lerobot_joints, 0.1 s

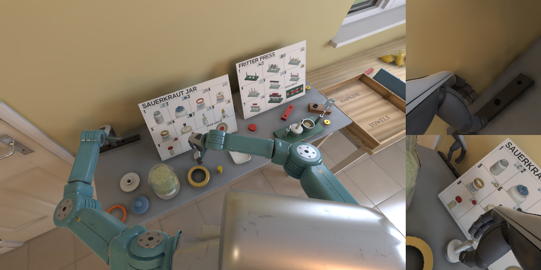R joints 84 -8 -89 72 51 -60 44, 494 183 76, 0 0 -100, 73 68 0, 39, tips 15 20 124, 21 73 126, 4 74 125. L joints 46 66 -35 66 57 -50 21, 553 612 47, 4 2 -100, -91 -42 -4, 40, tips 15 -19 124, 21 -74 125, 4 -74 125. Torso joints 296. Base. Camera 81 110 846, 54 6 -84, 5 -100 -4
{"right_j1.pos": 83.6, "right_j2.pos": -8.1, "right_j3.pos": -88.5, "right_j4.pos": 72.1, "right_j5.pos": 51.2, "right_j6.pos": -60.2, "right_j7.pos": 43.8, "right_grip.pos": 40, "right_thumb_x.pos": 14.8, "right_thumb_y.pos": 19.8, "right_thumb_z.pos": 124.2, "right_index_x.pos": 21.4, "right_index_y.pos": 73.1, "right_index_z.pos": 125.6, "right_middle_x.pos": 3.7, "right_middle_y.pos": 73.5, "right_middle_z.pos": 125.4, "left_j1.pos": 46.3, "left_j2.pos": 65.5, "left_j3.pos": -35.4, "left_j4.pos": 65.7, "left_j5.pos": 57.3, "left_j6.pos": -49.7, "left_j7.pos": 20.9, "left_grip.pos": 41, "left_thumb_x.pos": 14.7, "left_thumb_y.pos": -19.4, "left_thumb_z.pos": 124.3, "left_index_x.pos": 21.1, "left_index_y.pos": -74.2, "left_index_z.pos": 125.4, "left_middle_x.pos": 4.2, "left_middle_y.pos": -74.1, "left_middle_z.pos": 125.2, "t1.pos": 296.1, "forward.pos": 0.0, "left.pos": 0.0, "turn_left.pos": 0.0}

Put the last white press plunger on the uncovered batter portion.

{"right_j1.pos": 82.5, "right_j2.pos": -8.2, "right_j3.pos": -89.1, "right_j4.pos": 71.4, "right_j5.pos": 50.2, "right_j6.pos": -59.2, "right_j7.pos": 43.8, "right_grip.pos": 30, "right_thumb_x.pos": 14.8, "right_thumb_y.pos": 24.3, "right_thumb_z.pos": 124.2, "right_index_x.pos": 21.4, "right_index_y.pos": 68.0, "right_index_z.pos": 125.6, "right_middle_x.pos": 3.7, "right_middle_y.pos": 69.1, "right_middle_z.pos": 125.4, "left_j1.pos": 46.3, "left_j2.pos": 65.5, "left_j3.pos": -35.4, "left_j4.pos": 65.7, "left_j5.pos": 57.3, "left_j6.pos": -49.7, "left_j7.pos": 20.9, "left_grip.pos": 42, "left_thumb_x.pos": 14.7, "left_thumb_y.pos": -19.7, "left_thumb_z.pos": 123.8, "left_index_x.pos": 21.0, "left_index_y.pos": -74.7, "left_index_z.pos": 125.1, "left_middle_x.pos": 4.2, "left_middle_y.pos": -74.3, "left_middle_z.pos": 125.2, "t1.pos": 296.1, "forward.pos": 0.0, "left.pos": 0.1, "turn_left.pos": 0.0}
